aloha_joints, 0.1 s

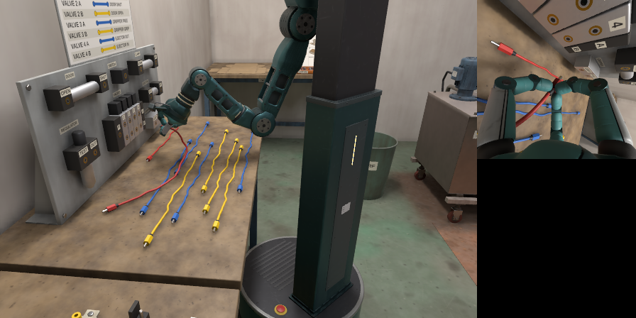R joints -63 15 121 1 -100 92, 368 372 908, 76 12 -64, 52 -70 49, 9, tips 0 -16 136, 6 3 136, -14 8 136. Torso joints 610. Base. Camera -690 864 1290, 71 -56 -42, -62 -78 -2
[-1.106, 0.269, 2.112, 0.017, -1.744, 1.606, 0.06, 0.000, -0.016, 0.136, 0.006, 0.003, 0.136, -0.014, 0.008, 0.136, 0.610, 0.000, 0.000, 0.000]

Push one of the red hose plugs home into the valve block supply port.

[-1.179, 0.325, 2.072, 0.043, -1.776, 1.529, 0.00, 0.000, -0.008, 0.130, 0.003, 0.003, 0.134, -0.003, -0.001, 0.125, 0.610, 0.000, 0.000, 0.000]
